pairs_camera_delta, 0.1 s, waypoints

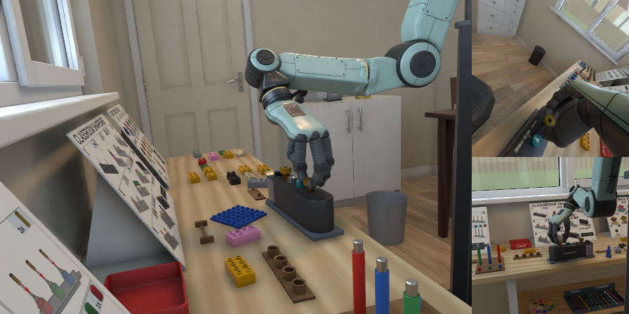R 152 43 760, 10 97 21, 44 15 -88, 21, tips 20 36 148, 32 76 150, 8 77 150, -13 52 68. Base. Camera 325, -9 -97 -21

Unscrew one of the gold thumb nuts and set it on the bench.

position x=+0 y=-1 z=-1 rotation rx=+0.1 ry=+0.4 rz=+0.1 grip=+1 thumb thumb_x=+0 thumb_y=-1 thumb_z=+0 index index_x=+0 index_y=+2 index_z=+0 middle middle_x=+0 middle_y=+2 middle_z=+0 ring ring_x=+0 ring_y=-2 ring_z=+0 | base forward=+0 left=+0 turn_left=+0.0
